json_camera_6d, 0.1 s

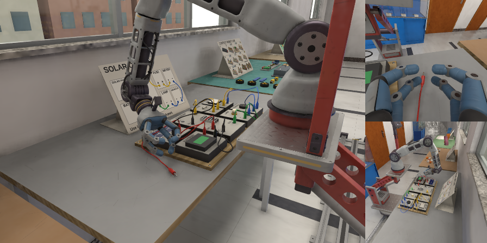R -47 78 799, 48 73 -49, -78 10 -62, 22, tips 18 -20 131, 18 18 128, -18 18 147, -18 -18 147. Base. Camera 451, -1 -93 -37
{"arm": {"position": [-0.047, 0.078, 0.799], "rotation": [0.405, -0.677, -0.614, -0.780, 0.095, -0.619], "gripper": 0.022, "thumb": [0.018, -0.020, 0.131], "index": [0.018, 0.018, 0.128], "middle": [-0.018, 0.018, 0.147], "ring": [-0.018, -0.018, 0.147]}, "base": [0.000, 0.000, 0.000]}

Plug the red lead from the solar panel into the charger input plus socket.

{"arm": {"position": [-0.038, 0.094, 0.798], "rotation": [0.297, -0.700, -0.650, -0.806, 0.182, -0.564], "gripper": 0.022, "thumb": [0.018, -0.020, 0.130], "index": [0.018, 0.017, 0.128], "middle": [-0.018, 0.018, 0.147], "ring": [-0.018, -0.018, 0.146]}, "base": [0.000, 0.000, 0.000]}
